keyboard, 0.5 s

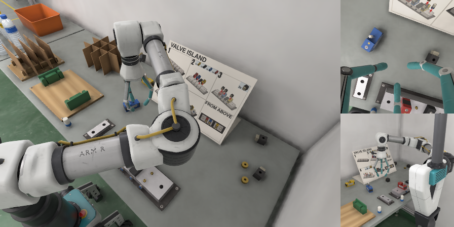R -124 570 553, 0 100 -1, 61 0 -79, 50, tips 0 -31 200, 28 16 200, -27 16 199. Base. Camera 696, 2 75 66, 100 -2 0

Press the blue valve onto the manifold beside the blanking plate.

> a28 f24 w76 e4 x1
